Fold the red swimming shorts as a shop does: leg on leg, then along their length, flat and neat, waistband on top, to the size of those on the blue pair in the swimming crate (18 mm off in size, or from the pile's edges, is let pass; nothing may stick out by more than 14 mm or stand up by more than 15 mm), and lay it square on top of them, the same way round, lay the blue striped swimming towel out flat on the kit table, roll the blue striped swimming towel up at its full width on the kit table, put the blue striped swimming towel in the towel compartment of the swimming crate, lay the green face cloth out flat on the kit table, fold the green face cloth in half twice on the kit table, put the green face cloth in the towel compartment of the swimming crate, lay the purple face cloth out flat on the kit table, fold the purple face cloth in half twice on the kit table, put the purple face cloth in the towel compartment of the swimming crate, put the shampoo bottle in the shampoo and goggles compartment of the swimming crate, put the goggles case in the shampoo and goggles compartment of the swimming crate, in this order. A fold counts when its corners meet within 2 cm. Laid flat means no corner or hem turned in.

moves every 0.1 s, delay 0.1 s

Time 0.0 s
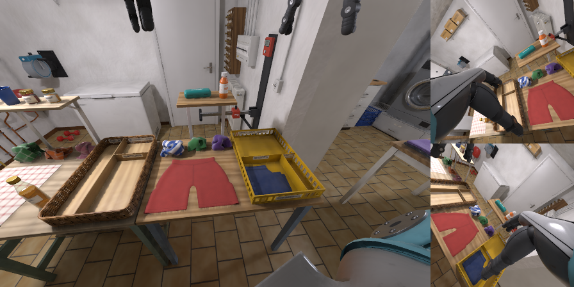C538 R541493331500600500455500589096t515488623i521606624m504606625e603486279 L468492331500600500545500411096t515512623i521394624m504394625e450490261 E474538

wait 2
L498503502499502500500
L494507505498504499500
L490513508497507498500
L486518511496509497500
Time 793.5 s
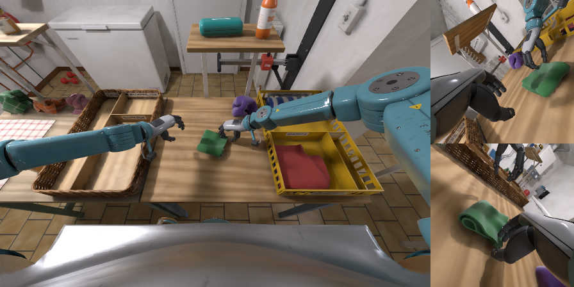C557 R513634349488599506410486542031t515524624i521571625m504569625e583542305 L459613340520594528447535423041t515481624i521425625m504425625e378554271 E500557

R497500501i500497500m500497500
R498501501501500502500t500505500i500495500m500496500
R497501501i500495500
R498500501501499502500t500504500i500495500m500496500
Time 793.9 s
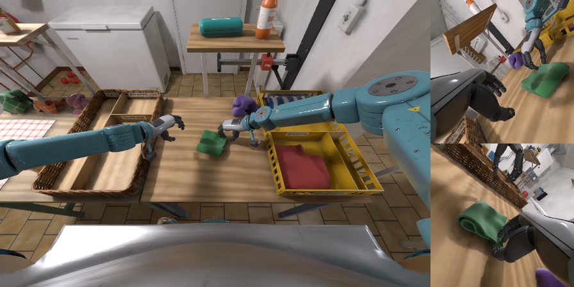C557 R512634349485599507411484542025t515528624i521569625m504566625e584544305 L459613340520594528447535423041t515481624i521425625m504425625e378554271 E500557

R498500501501499502500i500494500
R498501501501500502500i500498499m500499499
R498500502501501502500t501508498i500494498m500497499
R498500501501501502500t502514496i500491497m500495498
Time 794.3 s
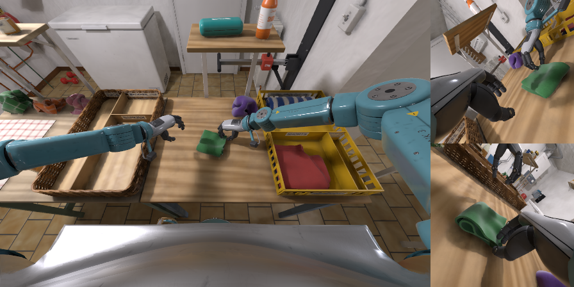C557 R511634350482598508411481541017t515531624i521564625m504562625e585546304 L459613340520594528447535423041t515481624i521425625m504425625e378554271 E500557

R498500501501500502500t502514496
R499500501501500502500t501509497i499494499m500496499
Rt500506498
Ri500495499m500498500
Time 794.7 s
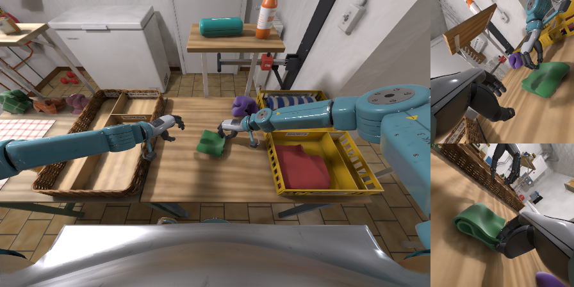C557 R510634350479597509412477541001t516542622i521557623m505557623e586549303 L459613340520594528447535423041t515481624i521425625m504425625e378554271 E500557

R500500500t501506498i500495498m500498500
Rt501507498i500494498
Rm500498500
hold
Rt500507498i499493498
Rm500499500
Rt501508497m500499500
Rt501508497i500492498m500498500
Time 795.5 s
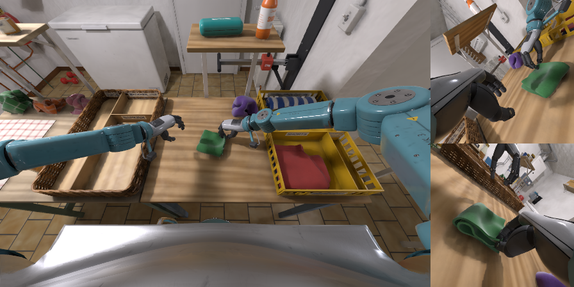C557 R510634350479597510412477541000t516543622i521556625m505552623e586549303 L459613340520594528447535423041t515481624i521425625m504425625e378554271 E500557

hold
Rt501509497
Ri500492497
Rm500499500
R500498499501500500500i499491497
R499493498502499500500t501510496
R498489497503499499500m500499499
R498488495503499499500
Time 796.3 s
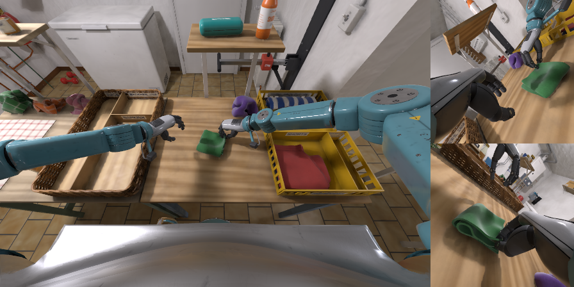C557 R510632350479597511412476541000t516543623i521556625m505551624e587548303 L459613340520594528447535423041t515481624i521425625m504425625e378554271 E500557

R497488494503499499500
R497488494503499499500m500499500
R496488492503498499500
R496487490504497498500
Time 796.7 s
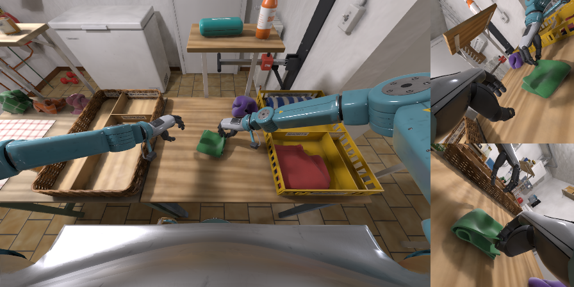C557 R509627348480597515411476538000t516543622i520556625m505551623e588542303 L459613340520594528447535423041t515481624i521425625m504425625e378554271 E500557

R494486487505497498500
R492485484505497498500
R492485483505496498500
R493487483505496498500
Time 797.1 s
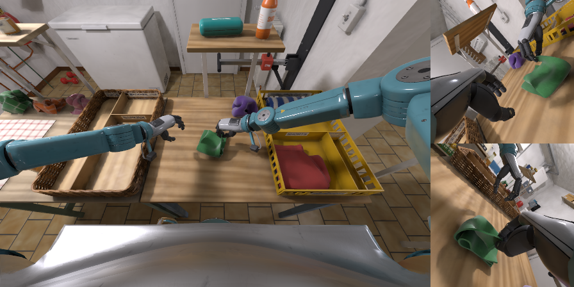C557 R506621343482596521409476533000t516543622i520556625m505551623e588535304 L459613340520594528447535423041t515481624i521425625m504425625e378554271 E500557

R494490485505496498500
R495492488505496497500
R497495493504497498500
R498498497
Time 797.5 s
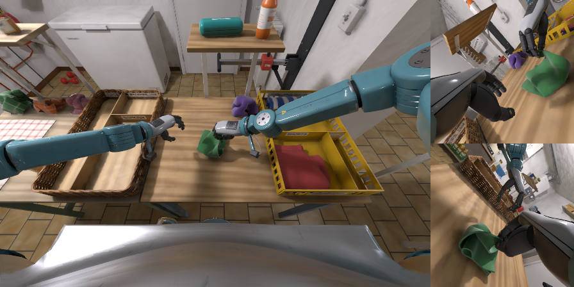C557 R504617337484595528406477526000t515543622i520555625m504551623e587528305 L459613340520594528447535423041t515481624i521425625m504425625e378554271 E500557

hold
R500500500500500500500
hold
hold
R496496492501498500500 L510504510501505499500t500498500i500501500m500501500
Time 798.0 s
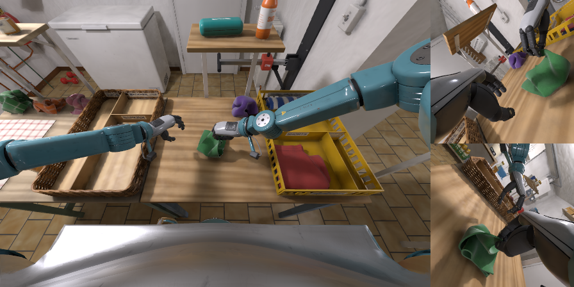C557 R504616336484594529406477524000t515543622i520555625m504551623e586528305 L459613340520594528447535423041t515481624i521425625m504425625e378554271 E500557

R493491485503496500500 L520508519502510498500t501494499i500504499m501502499
R492490483503495500500 L523510522502512497500t500497500i500502500m500502500
R492490484503495500500e495490501 L521509520502512497500t500496500i500505500m500505500
R493491485503495500500e497492500 L519508518502511497500t500497500
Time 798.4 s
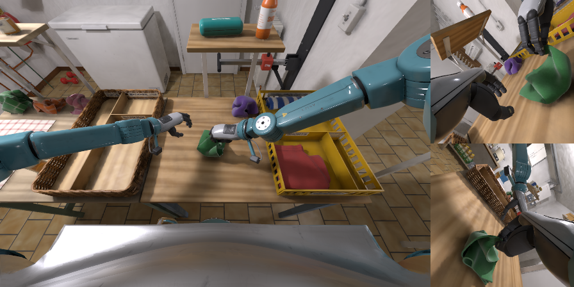C557 R501613330482593532405476518000t515543622i520555625m504551623e586525305 L467617347526592527438538431035t515477624i521428625m504427625e383555278 E500557

R494492486503495500500e498493500 L518507517502511497500t500496500i500505500m500505500
R495494488503495501500e499495500 L516506515502512498500t500497500i500505500m500505500
R496495490503495501500e500497500 L514506513502512498500t500494500i500505500m500505500
R497496494503495500500e503500499 L512505512503512497500t500497500i500505500m500505500
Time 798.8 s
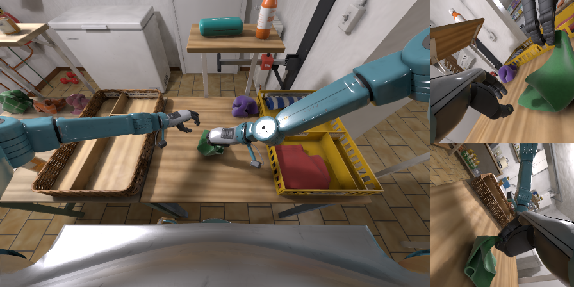C557 R498610325479592535404475510000t515543622i520555625m504551623e585522305 L474620354534591525429542444025t515473624i521434625m504433625e391553288 E500557

R498498496502495500500e503501499 L510505510502511497500t500495500i500505500m500505500
Re503502499 L508503509502511497500i500505500m500505500
L506503507502512498500t500496500i500505500m500505500
R500500500 L504503504502512498500t500496500i500505500m500505500
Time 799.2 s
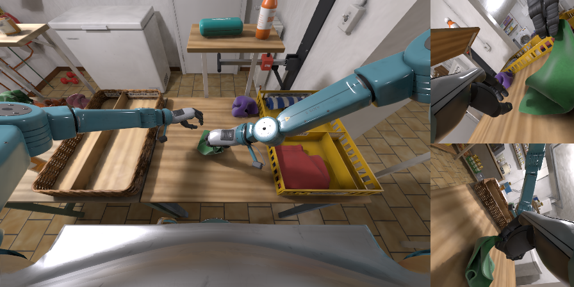C557 R497609323477591536403474504000t515543622i520555625m504551623e585523305 L479622358542588521422547459013t515468624i521440625m504439625e399552295 E500557

L502501503502511498500t500496500i500505500m500505500
L501500501501507498500t500496500i500505500m500505500
Lt500496500i500506500m500505500
Lt499496500m500505500
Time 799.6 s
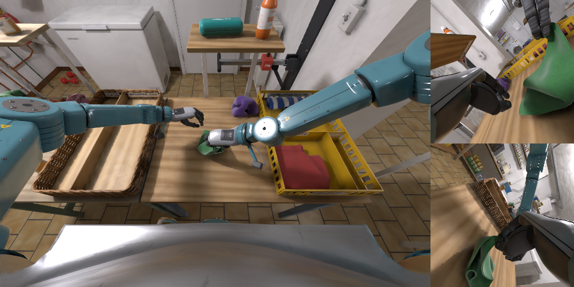C557 R497609323477591536403474504000t515543622i520555625m504551623e586523305 L480622359547586517419550470003t516464624i521446626m504445625e405552298 E500557

Lt499496500
Lt500496500
Lt500498499i500502499
Lt501497498i499503498m500501499
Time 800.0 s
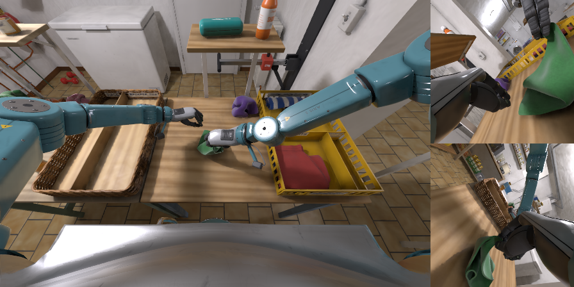C557 R497609323477591536403474504000t515543622i520555625m504551623e586523305 L480622359547586517419550470000t515460624i521449626m504450625e405552298 E500557

L502501494501502498500t500499499i499501499m500499499
L504502488501505496500t501500500i500498500m500497500
L505503486501507496500t500507501i500491501m500490501
L506503487501507496500t500503501i500495500m500495501
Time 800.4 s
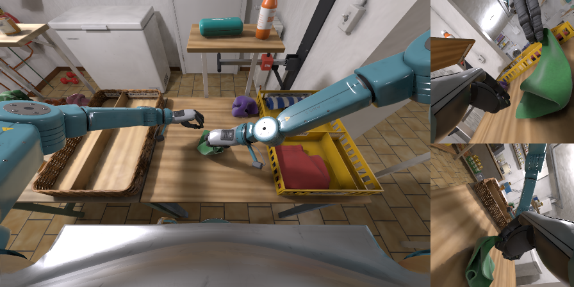C557 R497609323477591536403474504000t515543622i520555625m504551623e586523305 L481622356551585516419553474000t515460624i521448625m504448625e405553297 E500557

L508503488501507495500t500507500i500492500m500492500
L509504490501507495500t500502500i500498500m500498500
L509505492501508495500t500506500i500493500m500493500
L510506494501508495500t500502500i500498500m500498500
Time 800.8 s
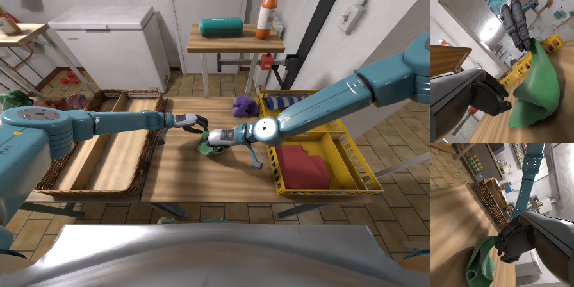C557 R497609323477591536403474504000t515543622i520555625m504551623e586523305 L485624351558581512421559484011t515466624i521440626m504440625e407557297 E500557

L510506496501507496500t500507500i500493500m500493500
L511506497501506496500t500511500i500490500m500490500
L513507499500504497500t500513500i500487500m500487500
L515508500
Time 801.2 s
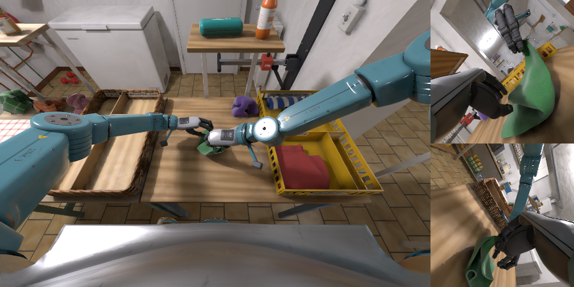C557 R497609323477591536403474504000t515543622i520555625m504551623e586523305 L490626349564577507424564493030t515475625i521431626m504430625e414562298 E500557

L515507501
L515507501
L514505501
L513503500
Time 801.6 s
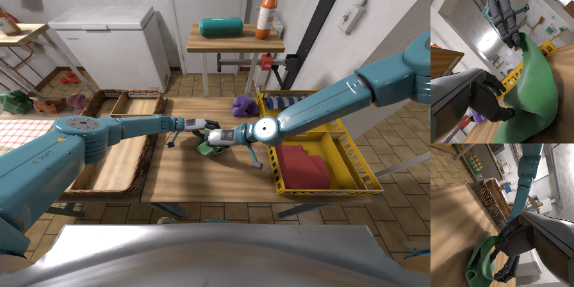C557 R497609323477591536403474504000t515543622i520555625m504551623e586523305 L496629349564576506424565493043t515482624i521424626m504424625e421565298 E500557

L512501501
L511501500
L509501500
L506501500
